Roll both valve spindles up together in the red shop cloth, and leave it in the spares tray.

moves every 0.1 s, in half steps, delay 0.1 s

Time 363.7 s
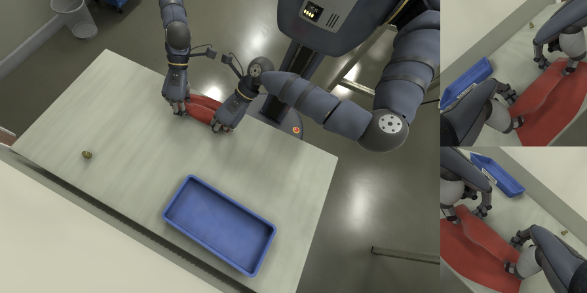C569 R476661347509599495476497403029t516524624i524568625m506568625r490542559l479541554e461614452 L507661332491599505565502576032t516479625i524430626m506434625r490459562l478460556e591601298

Lt499491499i499506499m500503499l501500500
Rt499506499i499497499 Lt499487498i499507499m500504499r500500497l501499498
Rr500499501l500500501
Lt499490498l500500498
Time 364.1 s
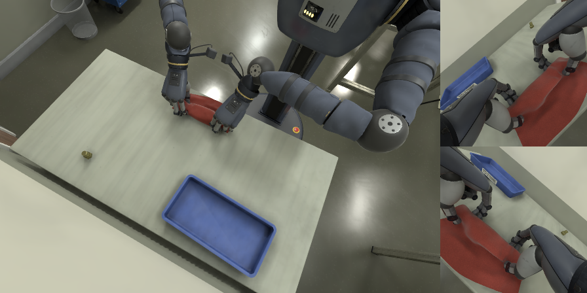C569 R476661347509599495476497403029t516524624i523568625m506568625r490542559l478541553e461614452 L507661332491599505565502576031t516478625i524430626m506434625r490459560l479459555e591601298

Rt499507499i500496500 Lt499493499i500506499m500503499r500499498l500500498
Rt500508498 Lt499494499i500505499m500502499
Ri500495499m500496499r500501499l501500499 Lt499495499r500500501l500500501
Rt499507499i500496499m500497499 Lm500501500r500501502
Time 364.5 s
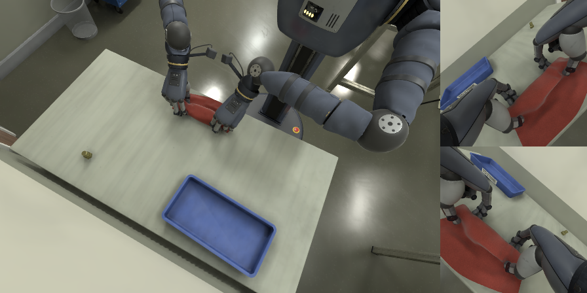C569 R476661347509599495476497403029t516524624i524568626m506569625r490541559l478540554e461614452 L507661332491599505565502576031t517479625i524430626m506434625r490458559l478460553e591601298

Rt499506499 Lt499495499i499504499r500501503l501501502
Rt499508499m500497499 Ll501501502
Lt499493499r500500502
Rt499507499 Lt499492499i500505499m500503499
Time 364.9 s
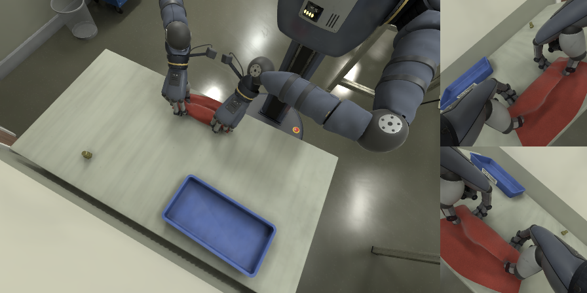C569 R476661347509599495476497403029t516524625i524568626m506569625r490542559l479540553e461614452 L507661332491599505565502576032t516479625i524430626m506434626r490459562l479461556e591601298

Rr500500501l500500501 Lt499491499i500506499r500500499l500499499
Rt499505499i500497499m500498499 Lr500500498
Rm500498500r500499502l500500502 Lr500499498l500499498
Rt499504499r500499502 Lt499493499i499505499m500502499
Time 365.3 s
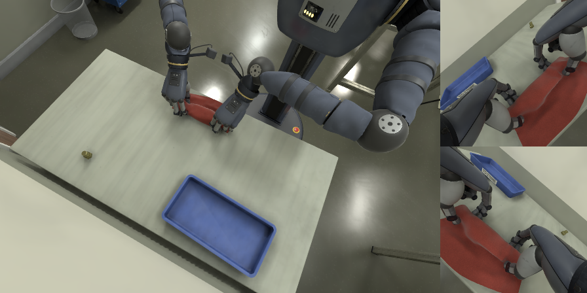C569 R476661347509599495476497403030t516523625i524568625m506569625r490542560l479540554e461614452 L507661332491599505565502576031t516479625i524430626m506434626r490459561l478460555e591601298

Rt499507499m500497500 Lt499494499l501500500
Rt499508499i499496500 Li499504499m500501499r500501501
Rr500501499l500500499 Lt499495499r500501502l500501502
Rt499507499r500501498 Lr500501502
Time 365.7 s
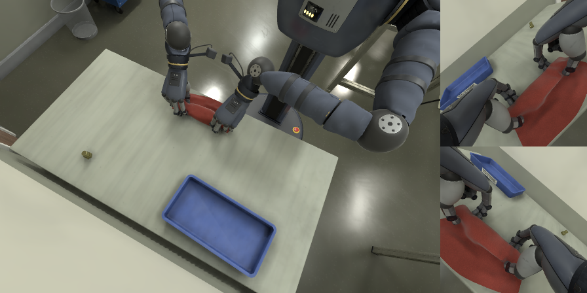C569 R476661347509599495476497403029t516524625i524568626m506569626r490541561l478540555e461614452 L507661332491599505565502576032t516479625i524430626m506434625r490459561l479460555e591601298

Rt499506499 Lt499494499
Rt499505499i500497499r500499500l501500500 Lt499491498i500506499m500503499
Rm500498499r500499502l501500501 Lt500487498i500508499m500505499r500499498l501499498
Rt499505499l500499502 Lt500486497r500500497
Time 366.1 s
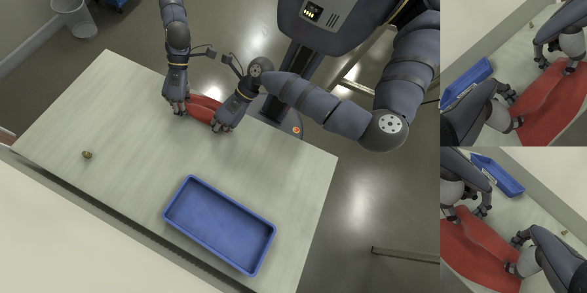C569 R476661347509599495476497403030t516523625i524568626m506568626r490541560l479540555e461614452 L507661332491599505565502576031t516478624i524430626m506434625r490459562l478460556e591601298

Rt499504499r500500502l500499502 Lt500488498r500500497l501499498
Rr500500502l500499502 Lt499490498i499506498m500504499r500499497l500499498
Lt499492499i499505499m500503499
Rt500506500 Lt499494499m500502499
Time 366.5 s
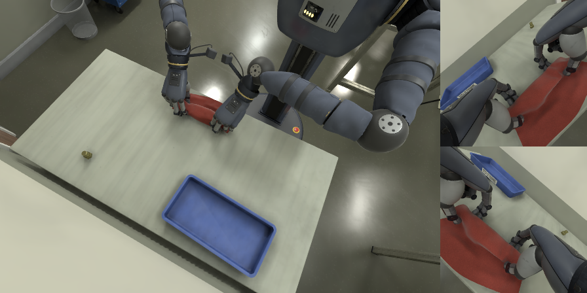C569 R476661347509599495476497403030t515523625i524568626m506568625r490541563l479539557e461614452 L507661332491599505565502576031t517478625i524430626m506434625r490458558l479459553e591601298

Rt500507499i500496499m500497499 Li500504499r500500501l500501501
Rt500508499r499500499l500501499 Lt498495499m500501499r500501502l500501502
Rt499507499 Lm500501500r500501503l500501503
Rt499506499i499497500m500498500r500500499 Lt499494499r500501503
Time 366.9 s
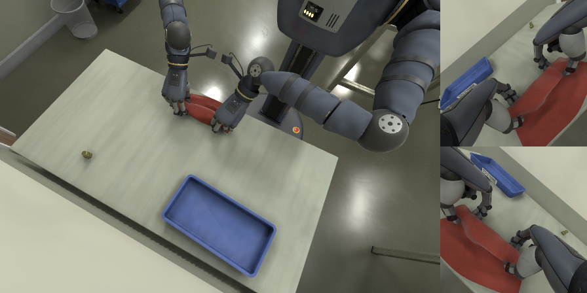C569 R476661347509599495476497403030t516523625i524568625m506568625r490541562l478540556e461614452 L507661332491599505565502576031t516479625i524431626m506434625r490459560l478460555e591601298

Rt499505499 Lt499490498i499506499m500504499r500500501l501500500
Rr500500501l501500501 Lt500488498i499507499m500505498r500499498l501499498
Rt499505499 Lr500500497
Ri500498499 Lr499500497l500499498
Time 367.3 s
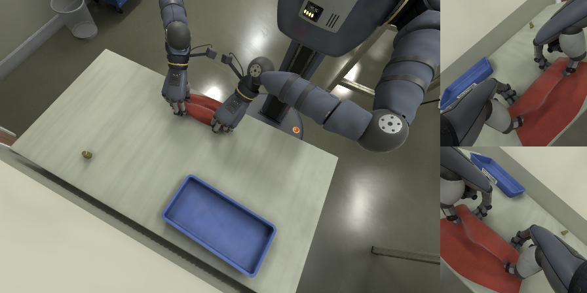C569 R476661347509599495476497403031t516523625i523568626m506568626r490541563l479540557e461614452 L507661332491599505565502576030t516478624i524431626m506435625r490459560l479459554e591601298

Rr500500501l500499501 Lt499490498i499506498m500503499r499499498l500500498
Rt499504499 Lt499492499i499505499l500500499
Lt499493499m500502500r500499500
Rr500500501 Lr500500501l500500501
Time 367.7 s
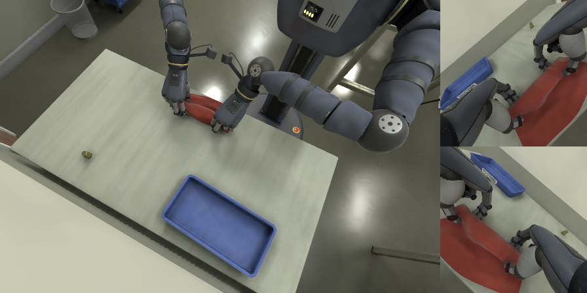C569 R476661347509599495476497403031t515523625i524568625m506569626r490541564l479539558e461614452 L507661332491599505565502576030t516478625i524431626m506434625r490458558l478459552e591601298

Rt500506499
Rt500507499i500496499m500497499r500500499l500501499 Lt499494499i500504499r500501502l501501502
Rt500508499r500500498l500501498 Lt499495499m500502499
Rr500500497 Li500503499r500501502l501501502
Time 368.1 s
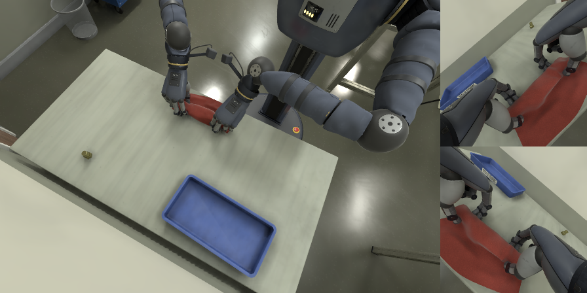C569 R476661347509599495476497403030t516523625i524568625m507569626r490541563l478540557e461614452 L507661332491599505565502576031t516479625i524431626m506434626r490459560l479460554e591601298

Rl501500498 Lt499495499m500501499r500500502l500500502
Rt499507499 Lt499492499i499505499m500503499
Rt499506499i500497500 Lt500487498i499507499m500505499r500499499l500499499
Rt499505499m500498499r500500501l500500501 Lt500485497m500506498r500500497l501499498
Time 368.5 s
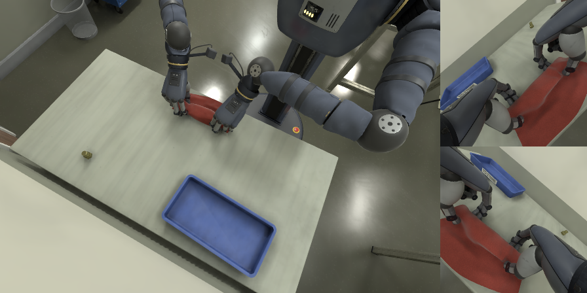C569 R476661347509599495476497403030t516523625i524568625m507568625r490541561l479540555e461614452 L507661332491599505565502576031t516478625i524431626m506434625r490459561l478460556e591601298

Li499508498r500500497
Rt499504499r500500502l500500502 Lt499489498i499506499m500504499r500499497l500499498
Rm500498500 Lt499492499i500505499m500503499l500500498
Ri499497499 Lt499493499m500502499l500500499
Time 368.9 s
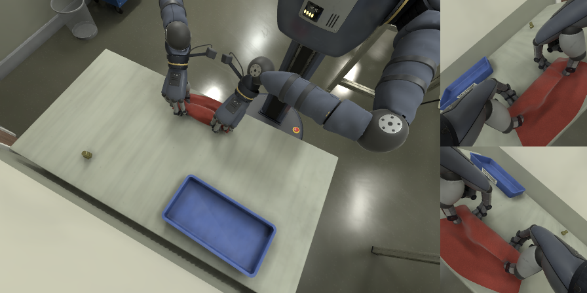C569 R476661347509599495476497403030t516523625i524568626m507568625r490541563l479540557e461614452 L507661332491599505565502576030t517478625i524431626m506434625r490458558l478459553e591601298

Rr500500501 Lt499494499i500504499r500500501l500501501
Rt499504500l500500501 Lt499494499m500502500r500501502
Lt499495499m500501500r500501503l501501502
Rt500506499 Li500503500r500501503l501501502
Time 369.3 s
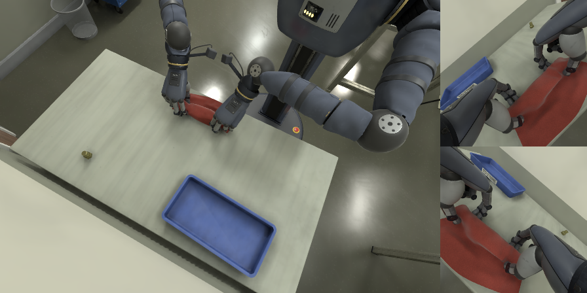C569 R476661347509599495476497403031t516522625i523568625m507568626r490541564l478540558e461614452 L507661332491599505565502576031t516479625i524431626m506434625r490459560l478460554e591601298

Rt500506499l501500500 Ll501500502
Rt499505499 Lt499493499i499504499m500503499
Lt499492499i499505499
Ri500498500 Lr500500499l500500499
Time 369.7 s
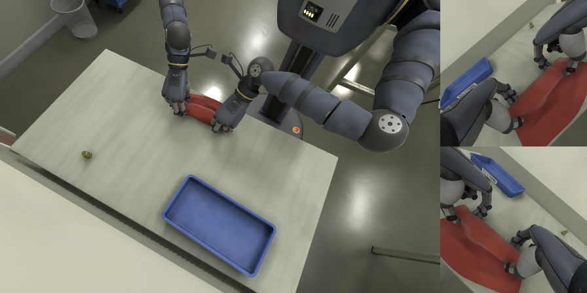C569 R476661347509599495476497403030t516523625i523568625m507568626r490541564l479540558e461614452 L507661332491599505565502576031t516479625i524431626m506434625r490459562l479460556e591601298

hold
hold
Rt499503500i500499500m500500499r500500501 Lt499494499i500503499m500500499r500500501l500500501
Rt499500500i500503500m500503500l500499501 Lt499498499i500499499m500496500r500500502l500500502
Rt499498500i500505500m500504500r500500502 Lt499501499i500497499m500493500r500502503l500500503
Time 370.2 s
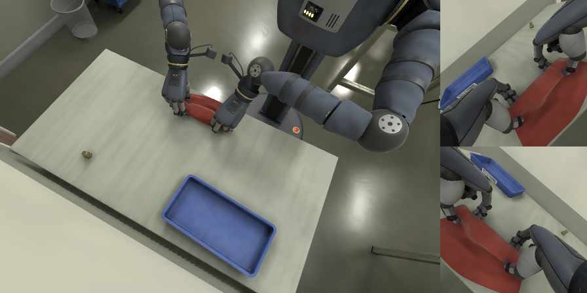C569 R476661347509599495476497403032t516522625i524569626m507569625r490541565l479539558e461614452 L507661332491599505565502576032t516478625i524430626m506433625r490459562l479460556e591601298

Rl500500501 Lt499501500i500497500r500501503
Lt499501500l500500502
Lr500500502
Lr500499502
Ll501501501
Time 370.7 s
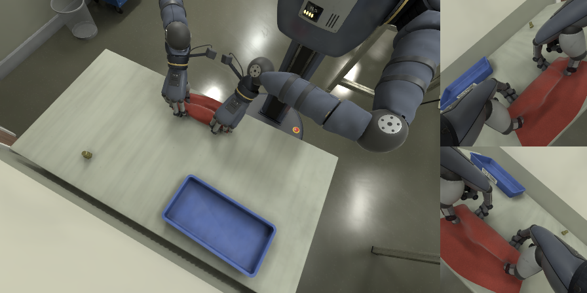C569 R476661347509599495476497403037t515521625i524573626m507573626r490541566l479539559e461614452 L507661332491599505565502576038t515480624i524427625m506427625r490460566l478460559e591601298

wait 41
R500498500 L500498500
R500490500 L500492500
R500482502 L500484500
R502484502498500500500 L502484502498500502500
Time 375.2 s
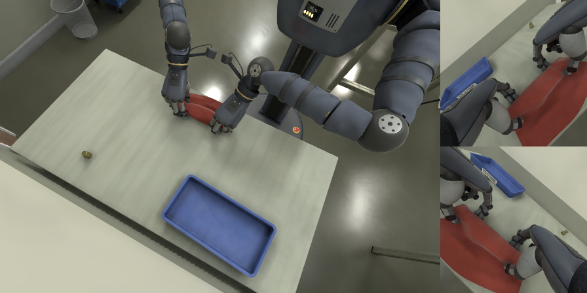C569 R476660347509599495476497403037t515521625i524573626m507573626r490541566l479539559e461613452 L507660332491599506565502576038t515480624i524427625m506427625r490460567l479461560e591600298

R504486501496500501500 L503488503495500503500
R503490503492502502500 L503490503491498506500
R501492506486502503500 L504490507490496508500
R504492507481502506500 L505492511486494509500
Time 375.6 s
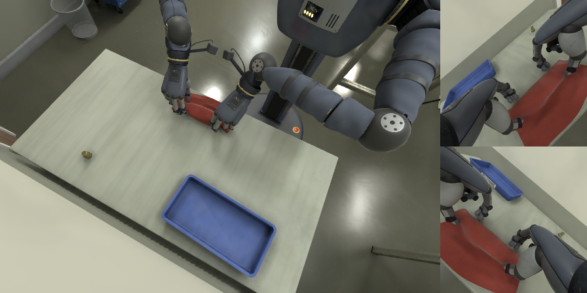C569 R476657347508599490475492403037t515521625i524573626m507573626r490541566l479539559e461611455 L507657332487599501564508577038t515480624i524427625m506427625r490460567l479461560e590600298

R504492509477502507500 L507496513480494513500
R505494513475502508500 L507498513477492515500
R505498513473502508500 L507500515477492517500e471502519
R507500511473502508500 L509500514477492517500e465488520
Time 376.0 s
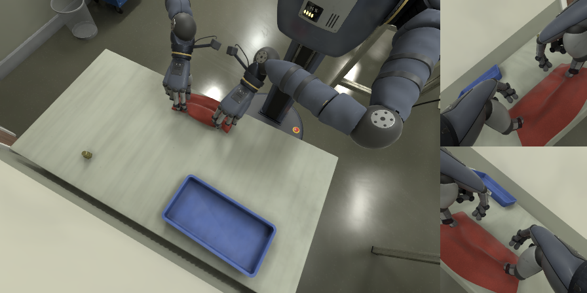C569 R477656349502596473475474407037t515521625i524573626m507573626r490541566l479539559e463606463 L508656334478596485558525577038t515480624i524427625m506427625r490460567l479461560e585600301

R507500511475500508500 L509498512479492515500e462480523
R504500507485500505500 L504498507488496509500e475486516
hold
R502500498
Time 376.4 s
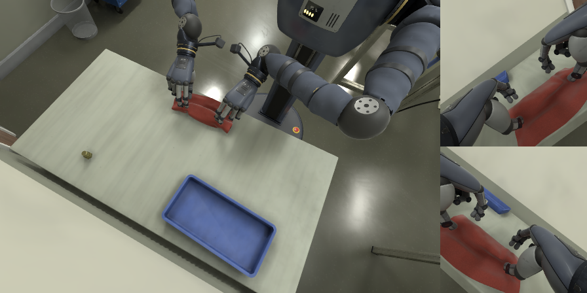C569 R478655350498591459476460412037t515521625i524573626m507573626r490541566l479539559e465606468 L509656336470591473552540575038t515480624i524427625m506427625r490460567l479461560e580598304

R502500498500500500500
R500500500
hold
hold
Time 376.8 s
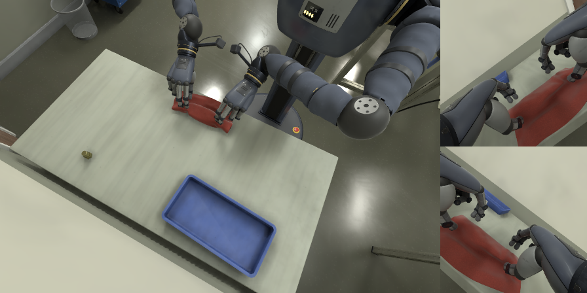C569 R478655350498591459476460412037t515521625i524573626m507573626r490541566l479539559e465606468 L509656336470591473552540576038t515480624i524427625m506427625r490460567l479461560e580597304

hold
R502502500t500507500i500493500m500494500 L502504502t500492500i500505500m500505500
R502506502 L505506503t500490500
R502508502t500507500i500493500m500494500 L503508503t500496500i500506500m500505500
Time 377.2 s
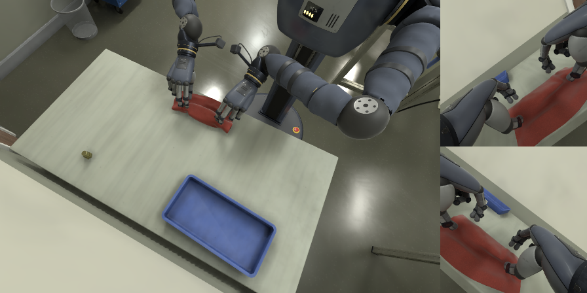C569 R478656350498591459476460412027t515526625i524568626m507568626r490541566l479539559e465606468 L510657336470592473552539576028t515474624i524430626m506431625r490460567l479461560e580598304

R500510500t500505499i500497499m500498499 L500510500t500497500i500506500m500505500
R500512498t501513496i499493498m499494498r500500498l500500499 L500512498t500501500i500501500m501500500
R502512498t500504499i500497499m500498499r500499500l500499500 L499512496t501491498i499504499m500503499r500500498l500500499
R500510498t501509498i500495499m500495499r500500498l500500498 L499510496t500498500i500502500m500502500r500500499l500499500
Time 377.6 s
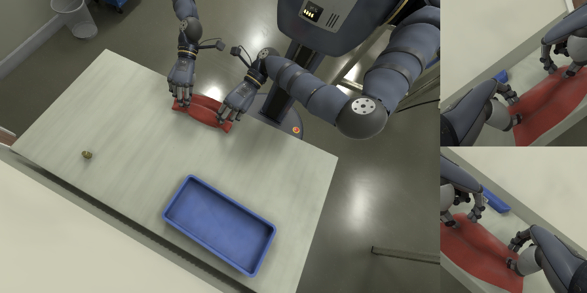C569 R478658350498591459476460412011t515536623i523561624m506563624r490540565l479539559e465608468 L509659336470592473552539576021t515470624i524435625m507434625r490459566l479461560e580599304

R497508497t501507498i500496499m500496499r500500497l501500497 L499508496t500492498i499505499m499505499r500500499l500500499
R497506497 L497504497t501484495i499510497m499509497r500500497l500500498
R499504496t500501500i500498500r500500497l501501497 L497504495t501487496i499508498m500506498
R499504496t499497501i500500501m500500501r500500497 Lt501495498i500504499r500500497l501500497
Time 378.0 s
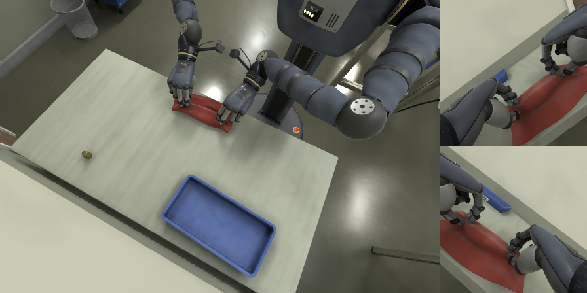C569 R478659349498591459476460412004t516540622i523558624m506560624r490540562l479539556e466610467 L509660335470591473552540575003t516460621i523442624m506440623r490460563l479461558e580599304

Rt499496502m500501501l500500498 Lt500500501i500501500m500501500r500500497
Rt499496502r500501498l500501499 Lt499503501l501499498
Rr499501500 Lt499504502i500500501m500500501r500500497l500500498
Rm500500501l500500501 Lr499499498l500499498
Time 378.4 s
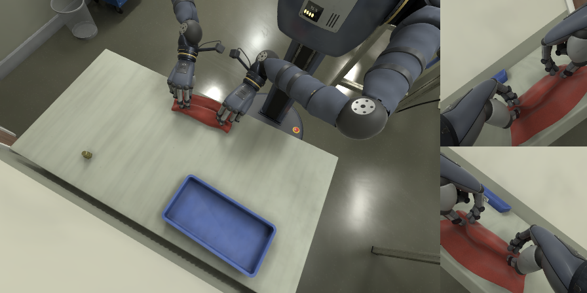C569 R478659349498591459476460412009t515536624i523559625m506560624r490541560l479541554e466610467 L509660335470591473552540575007t516462623i523442624m506440624r491460560l479460555e580599304

Rt500499500r500500502l500499502 Lt499503501i500500501r499499499
Rt500499500r500500503l500499503 Lr500499501l500500501
Lm500500501r500500502l500500502
Rt500499500r500500502 Lt500501501r500500503l500501503
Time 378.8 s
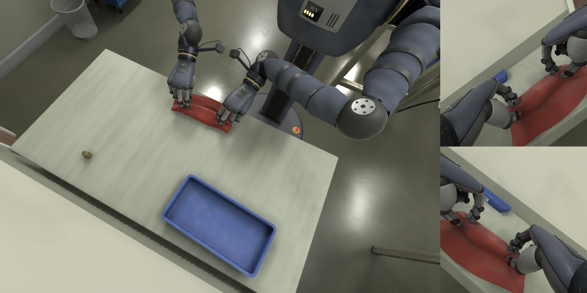C569 R478659349498591459476459412009t515535624i523559625m506560625r490541563l478540557e466610467 L509660335470591473552540575010t515465623i524441626m506440624r490459560l479460555e580599304

R498504500l501500501 Lr500500503
hold
Rr500500501l500500501 Lr500500502l500500501
hold
R500500500t500499500i500501500m500502500 Li500502500l501500501
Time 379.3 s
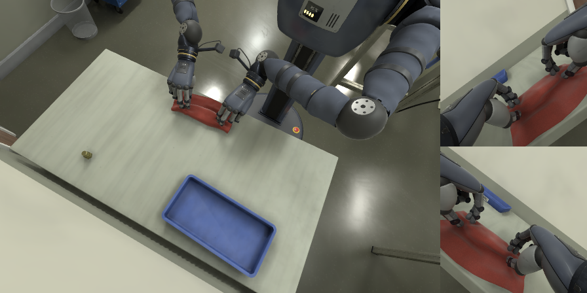C569 R478659349498591459476459412010t515534624i523559625m506560625r490541564l478540558e466610467 L509660335470591473552540575010t515466624i524441626m506440625r490459564l478461557e580599304

R500494500t500496501i500504501m500504501r500499501l501500501
R502492500498500500500t500494501i500506501m500505501
R506494499495500503500i500506500m500504500r500500501l500500501 Lm500501501l500500501
R510498500493500504500r500500501 Lm500501500r500501501
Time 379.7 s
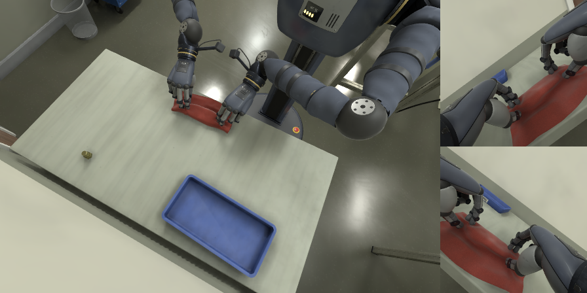C569 R478658349497590457476458412020t515529625i523564626m506565625r490540565l479539559e466610468 L509660335470591473552540576010t515466624i524441626m506441625r490459564l479461558e580599304

R508500500491500504500
R504504499 Lt500499500
R501508496
R499510496
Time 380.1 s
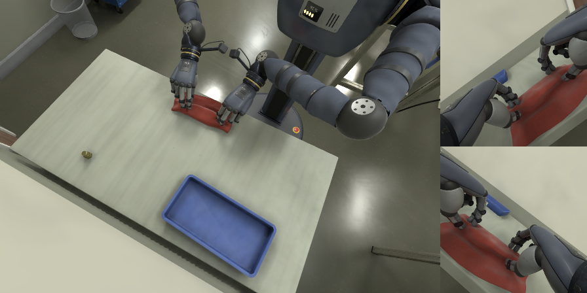C569 R479659349496588453477454414022t515529625i523566625m506566625r490540566l478539559e468613469 L509660335470591473552540575010t515466625i524442626m506441625r490460565l479461559e580599304

R498508498
hold
R500504498500500500500
R500504498
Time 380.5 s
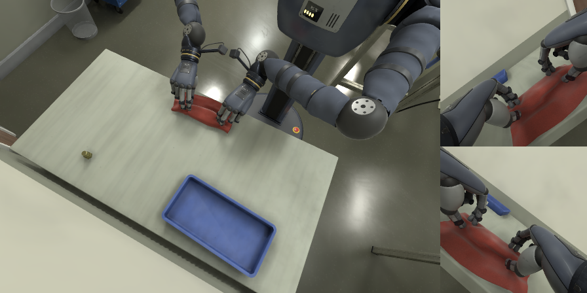C569 R479659348496588453477454414022t515529625i523566625m506566625r490540566l478539559e468614469 L509660335470591473552540575010t515466625i524441626m506441625r490460565l479461559e580599304

Rt500498500m500500501
Rt500502500i500499500m500501501 Lt500499499i500502499
Rt500506500i500496501 Lt500493498i499504498m500503499
Rt500505500i500496500 Lt501487496i499507498m500506498r500500498l500500498
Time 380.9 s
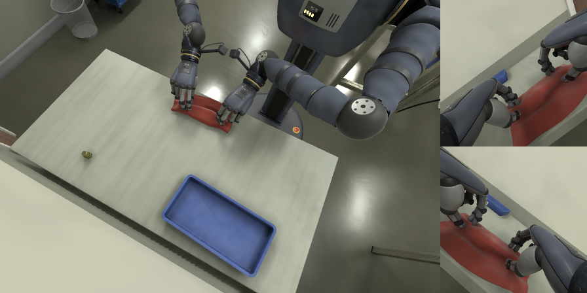C569 R479659348495588453477453414020t515531625i523565626m506566625r490540566l478539559e468614469 L509660335470591473552540575008t515465624i524442625m506441625r490460565l479461559e580599304

Rt500505500i500494500 Lt502480493i498510496m500509496r500500497
Rt500505500i500494500 Lm499509496r500500497l501500497
Rt500505500i500495500 Lt501485494r500500497
R500504498t500506500i500493500 L500508498500500498500r500500497l501499498
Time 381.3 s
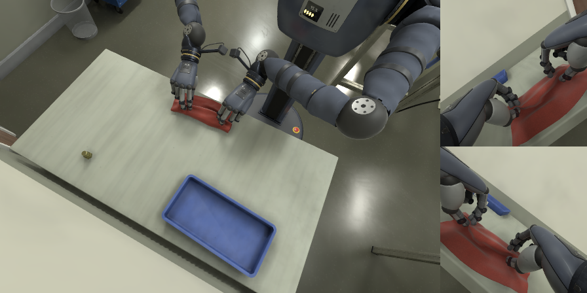C569 R479660349495588453477453414013t515535625i524560626m506567626r490540566l478539559e468614469 L509659335470591473552540575001t516459623i523445624m506442625r490460562l479461556e580599304

R500506498t500507499i500492499 Lr500500497l500499498
Rt500508499i500496499 Lr500500497l500500498
R498508498t500509499 Lr500499497l500500498
Rt500508497i498492497m500496498 L501510496i499507498l500499498
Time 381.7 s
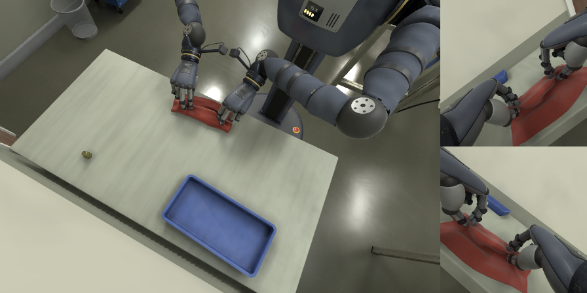C569 R479660348496588453477453415008t515540625i525559627m506567626r490540566l478539559e468614469 L509660335470591472552540575001t516459623i523445624m505442625r491460558l479460553e580599304

R498508498t501514494i497487496m500493497r500500497l501500498
Rt502519491i496484495m500490496 Lr499499499l500499499
Rr500500497l501500497 Li498508497l500499499
Rr500500497 Lr499499499
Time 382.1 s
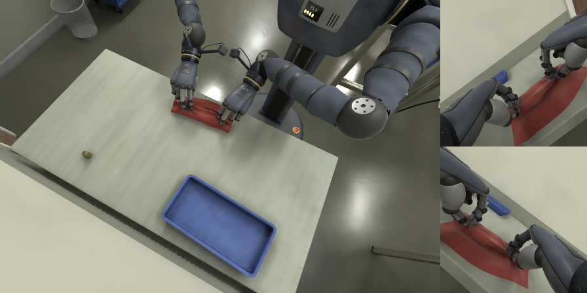C569 R480660348496588453477453415000t514547622i525556627m507563624r490540563l479540557e468614469 L509659335470591472552540575000t516458622i524445625m505442624r490459557l478459551e580599304

Rr500500497l500500498 Lm500509497r500498499
Rr500500497l500500498
Rr500500497l500501498
Rl500501498 Lm500510496
